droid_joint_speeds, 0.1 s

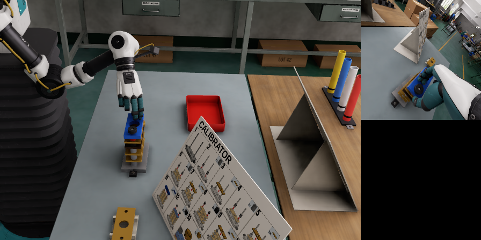R joints 23 -6 99 -44 -107 62, 455 -300 965, 1 0 -100, 20 -98 0, 42, tips 15 18 124, 24 75 126, 6 75 125, -10 41 66, -21 39 59. Torso joints 400. Base. Camera 498 -1347 1683, 8 81 -58, 100 -8 3

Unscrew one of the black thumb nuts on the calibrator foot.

[0.10, 0.01, -0.16, -0.05, -0.18, 0.36, 0.56, 0.000, 0.000, 0.000, 0.000, 0.000, 0.000, 0.000, 0.000, 0.000, 0.000, 0.000, 0.000, 0.000, 0.000, 0.000, 0.000, 0.000, 0.000, 0.00]
